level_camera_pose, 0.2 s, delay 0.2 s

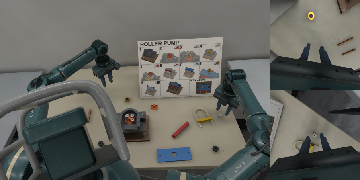R 356 767 612, -1 100 1, 70 1 -71, 34. L -195 703 782, 0 100 0, -71 0 -71, 32. Base. Camera 814, -5 70 71, 100 7 0
R589692403499600501570501429034 L451676446500600500429500429032 B500500500

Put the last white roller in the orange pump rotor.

R589699403500600502570501429034
